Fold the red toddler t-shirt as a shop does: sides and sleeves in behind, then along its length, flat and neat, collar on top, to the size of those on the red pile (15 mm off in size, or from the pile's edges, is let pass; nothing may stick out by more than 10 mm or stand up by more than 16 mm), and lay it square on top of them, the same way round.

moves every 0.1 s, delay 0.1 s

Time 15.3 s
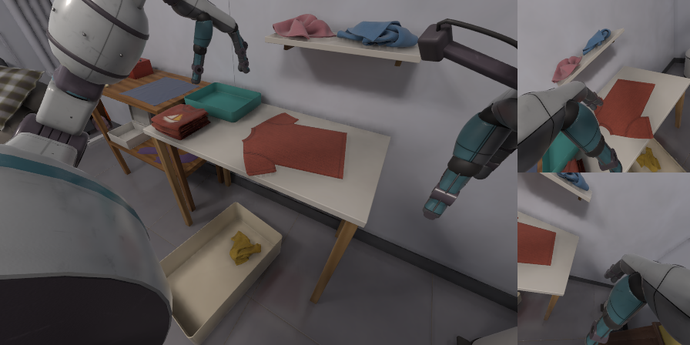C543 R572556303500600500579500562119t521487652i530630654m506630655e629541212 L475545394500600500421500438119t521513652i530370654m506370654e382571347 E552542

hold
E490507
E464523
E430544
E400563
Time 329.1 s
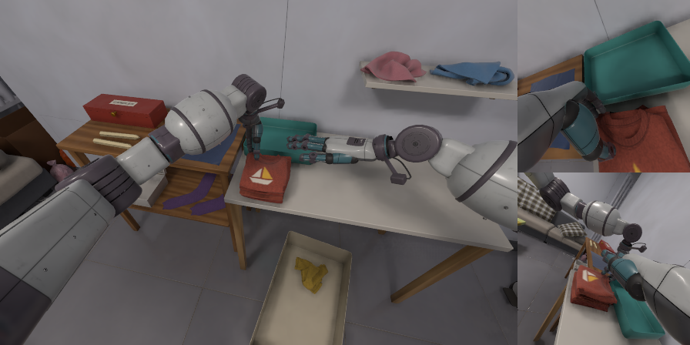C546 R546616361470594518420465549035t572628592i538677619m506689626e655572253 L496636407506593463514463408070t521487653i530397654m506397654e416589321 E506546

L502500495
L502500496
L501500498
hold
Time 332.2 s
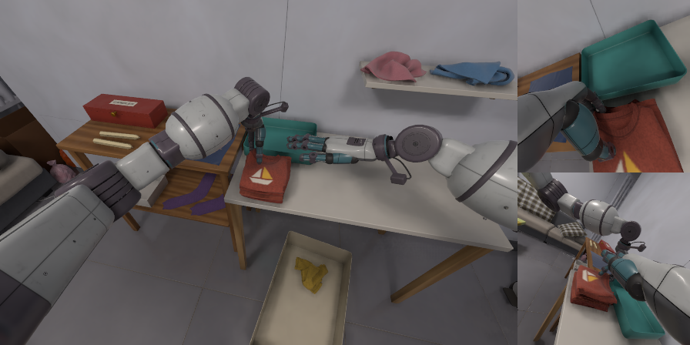C546 R546616361470594518420465549035t572628592i538677619m506689626e655572253 L498636403506593463514463408070t521487653i530397654m506397654e415591319 E506546

L499499504
L498498507
L496496511
L493496513
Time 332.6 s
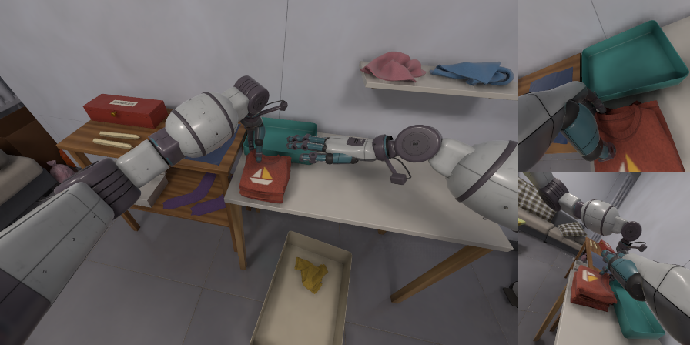C546 R546617361470594518420466549035t572628592i538677619m506689626e655572253 L497635405506593463514463408070t521487653i530397654m506397654e416590320 E506546

L487498513
L482500511
L477502506
L475502500
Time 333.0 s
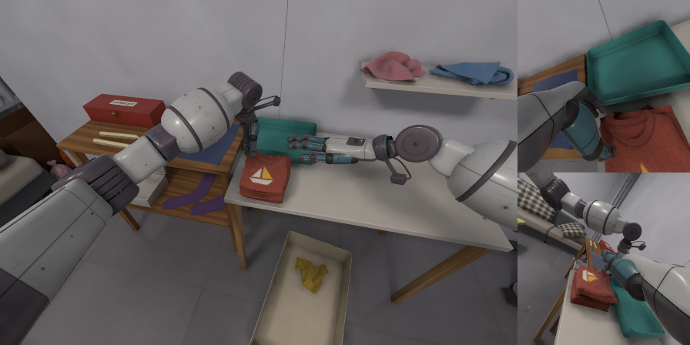C546 R546617361470594518420465549035t572628592i538677619m506689626e655572253 L491635409506593463514462408070t521487653i530397654m506397654e415588321 E506546

L477503491
L482504485
L490504483e482503492
L497502484
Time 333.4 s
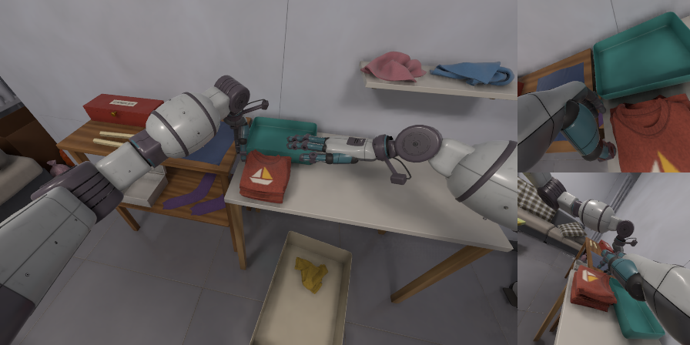C546 R546616361470594518420465549035t572628592i538677619m506689626e655572253 L483636405506593464514463408070t521487653i530397654m506397654e407590317 E506546

L504501489
L508501494
L509500497
L508500497
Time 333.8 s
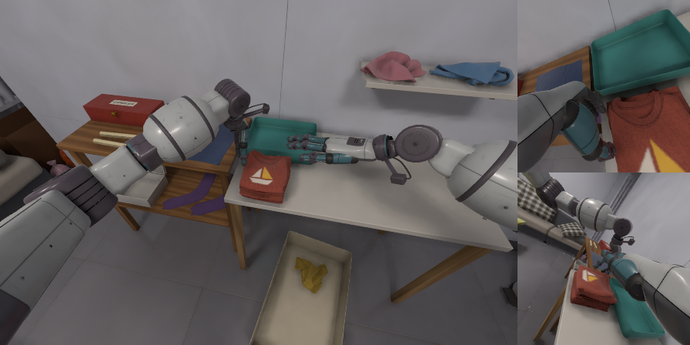C546 R546616361470594518420465549035t572628592i538677619m506689626e655572253 L485636401506593463514463408070t521487653i530397654m506397654e404591316 E506546

L506500498
L505500499
hold
hold
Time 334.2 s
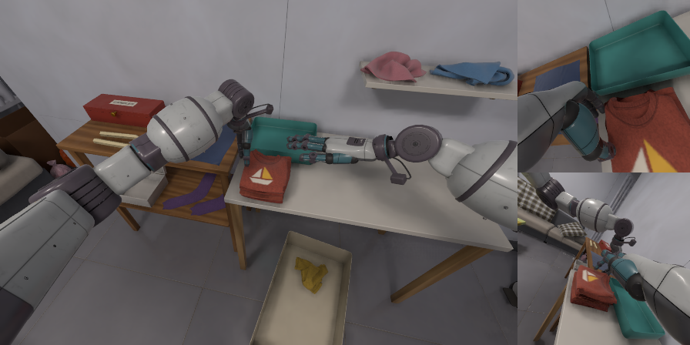C546 R546616361470594518420466549035t572628592i538677619m506689625e655572253 L487636401506593463514463408070t521487653i530397654m506397654e406591316 E506546

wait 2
L498499500
L495499501
L492497502
L490494503
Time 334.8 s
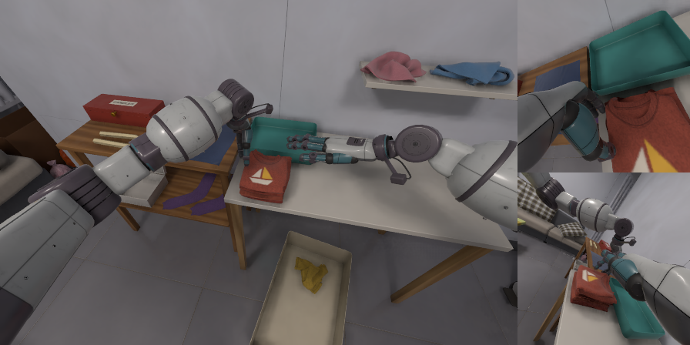C546 R546616361470594518420465549035t572628592i538677619m506689626e655572253 L486636401506593463514463408070t521487653i530397654m506397654e405591316 E506546

L490489503
L491484503
L491477502
L491472502
